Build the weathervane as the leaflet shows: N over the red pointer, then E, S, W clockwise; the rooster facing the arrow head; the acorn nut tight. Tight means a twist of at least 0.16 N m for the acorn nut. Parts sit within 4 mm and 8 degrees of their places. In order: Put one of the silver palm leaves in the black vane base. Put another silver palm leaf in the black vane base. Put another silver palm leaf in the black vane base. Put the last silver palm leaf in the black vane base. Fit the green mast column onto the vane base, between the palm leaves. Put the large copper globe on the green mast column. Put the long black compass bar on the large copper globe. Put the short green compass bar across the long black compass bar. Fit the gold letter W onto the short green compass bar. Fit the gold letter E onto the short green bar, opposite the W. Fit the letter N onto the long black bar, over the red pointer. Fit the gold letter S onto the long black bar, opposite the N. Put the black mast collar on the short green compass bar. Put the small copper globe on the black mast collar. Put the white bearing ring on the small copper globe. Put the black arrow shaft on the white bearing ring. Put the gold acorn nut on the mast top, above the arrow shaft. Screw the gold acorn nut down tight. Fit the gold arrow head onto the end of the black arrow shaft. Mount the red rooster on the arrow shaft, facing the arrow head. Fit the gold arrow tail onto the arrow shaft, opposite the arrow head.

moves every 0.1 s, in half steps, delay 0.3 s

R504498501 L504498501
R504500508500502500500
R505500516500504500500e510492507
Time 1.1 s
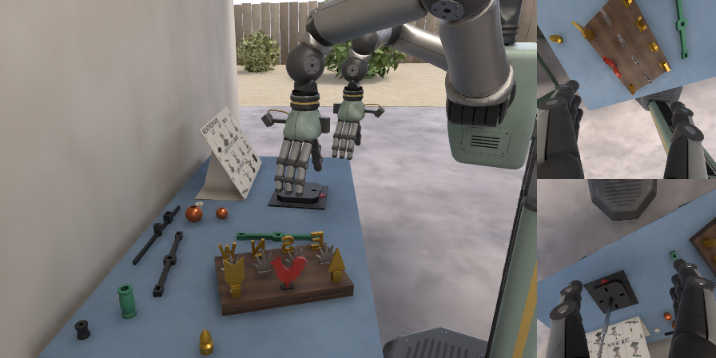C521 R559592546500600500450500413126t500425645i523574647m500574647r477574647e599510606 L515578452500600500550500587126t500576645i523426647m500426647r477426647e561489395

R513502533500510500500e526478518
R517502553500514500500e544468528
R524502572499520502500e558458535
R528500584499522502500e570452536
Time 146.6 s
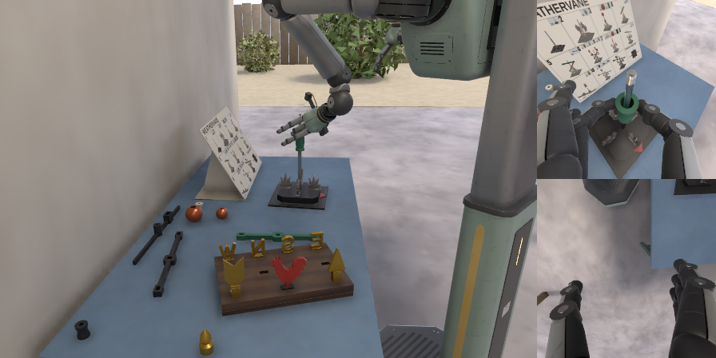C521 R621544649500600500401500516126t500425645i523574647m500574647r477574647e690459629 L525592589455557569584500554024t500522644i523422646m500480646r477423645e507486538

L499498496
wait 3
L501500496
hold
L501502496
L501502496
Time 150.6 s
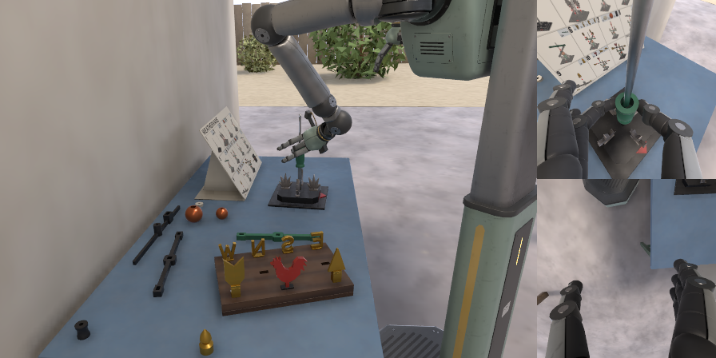C521 R621544649500600500401500516126t500425645i523574647m500574647r477574647e690459629 L525608589456558569584500554024t500521644i523422646m500480646r477423645e499503527

L499510496e497520489
L497508495502500501500e499520489
L499508496e500518494
L501510496e501514496
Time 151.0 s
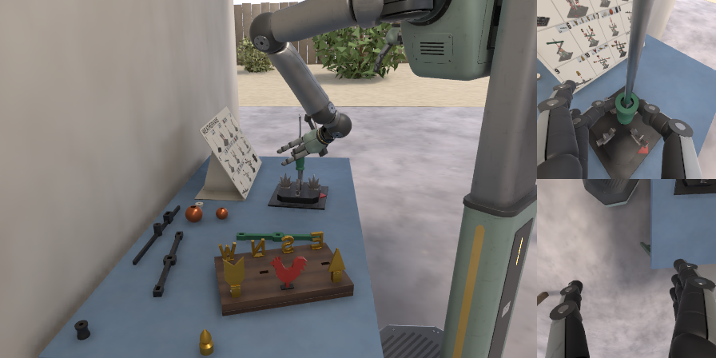C521 R621545649500600500401500517126t500425645i523574647m500574647r477574647e690459629 L525610589456558568584500554024t500521644i523422646m500480646r477423645e498508524

L501510496e501514496
L499508497e503512497
L499510497e503514497
L501510498e501514496
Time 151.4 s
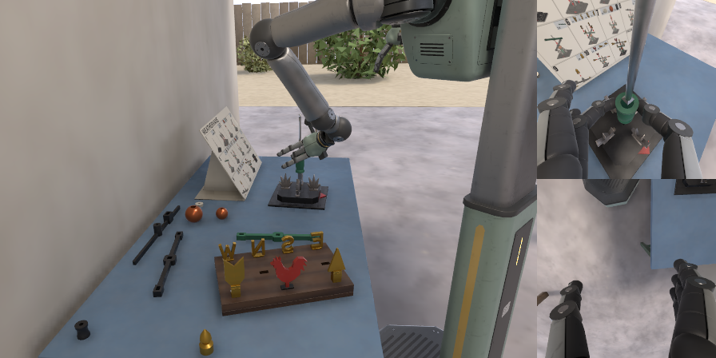C521 R621544649500600500401500516126t500425645i523574647m500574647r477574647e690460628 L525612589455557569584500554024t500521644i523422646m500480646r477423645e499511523

L501510496e502514494
L501508496
L499508497
L501512496
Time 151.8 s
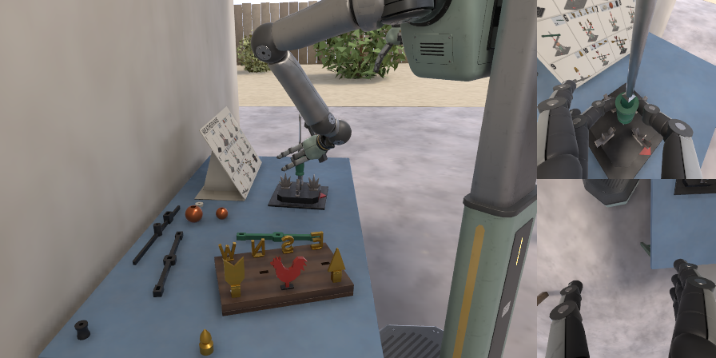C521 R621544649500600500401500516126t500425645i523574647m500574647r477574647e690459628 L525615589455557569584500554024t500521644i523422646m500480646r477423645e499514523

L501510498
L499510497e500516492
L499510497
L499510496
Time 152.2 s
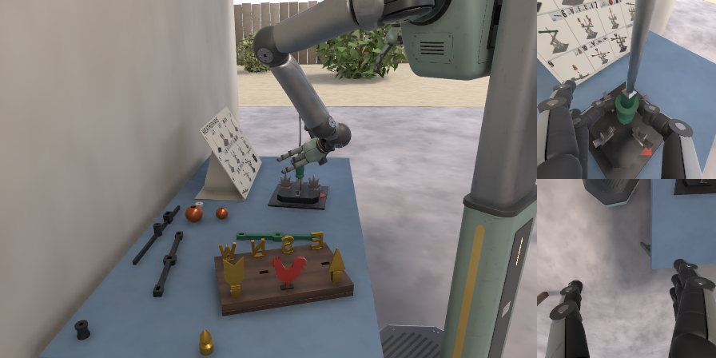C521 R621545649500600500401500516126t500425645i523574647m500574647r477574647e690459629 L525617589455557569584500554024t500521644i523422646m500480646r477423645e501515523

L501508496
L501510496
L501510498e500516492
L499510497
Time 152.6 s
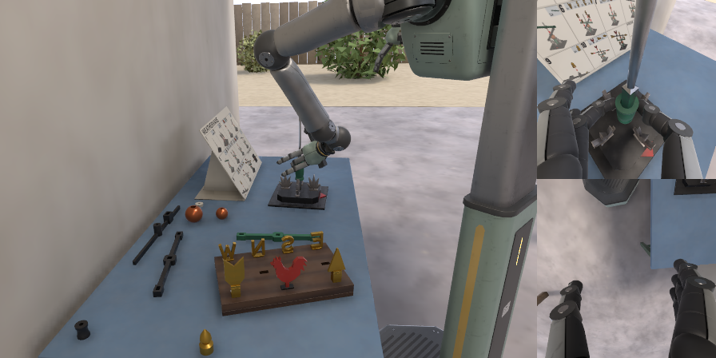C521 R621544649500600500401500516126t500425645i523574647m500574647r477574647e690459629 L524620589455557569584500554024t500521644i523422646m500480646r477423645e501518523

L499508497
L501508496
L501510496
L499510496
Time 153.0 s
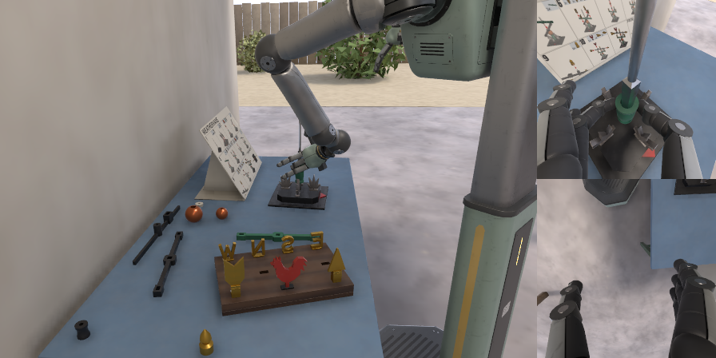C521 R621544649500600500401500516126t500425645i523574647m500574647r477574647e690459628 L524622590455557569584500554024t500521644i523422646m500480646r477423645e502520522

L499510497e501514490
L501510498
L501510496
L501508496
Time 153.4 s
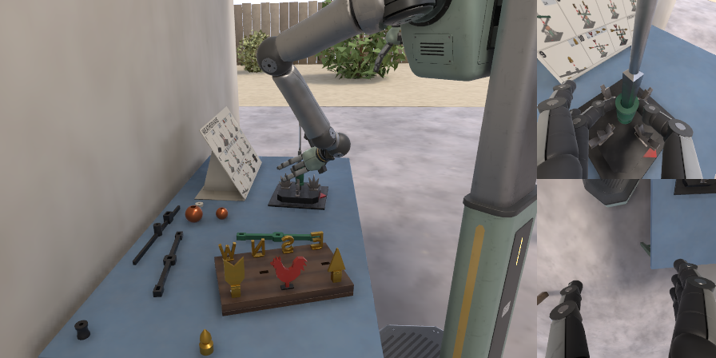C521 R621544649500600500401500516126t500425645i523574647m500574647r477574647e690459628 L524625589455557569584500554024t500521644i523422646m500480646r477423645e503522522

L501510498
L501510498
L501510496
L501508496
